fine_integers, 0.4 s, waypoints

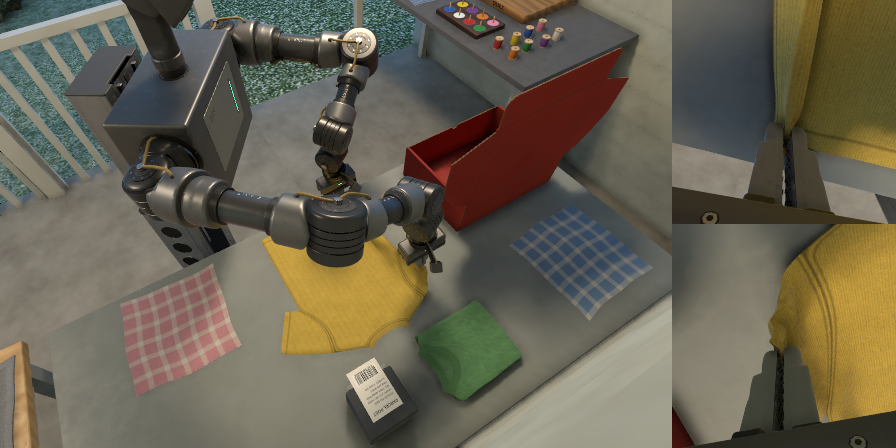R 628 -204 858, 10 7 -99, -83 -54 -12, 3. L 394 30 812, 6 4 -100, -82 -57 -7, 4. Base. Camera 487 -735 1777, -8 57 -82, 100 8 -5
62836,-20408,85807,-26605,14477,-832,323,39399,3016,81197,-27307,14200,-583,439,0,0,0

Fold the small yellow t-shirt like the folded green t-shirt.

59681,-22544,88387,-25937,14407,-1315,61,38558,2360,82100,-26962,14022,-864,652,0,0,2
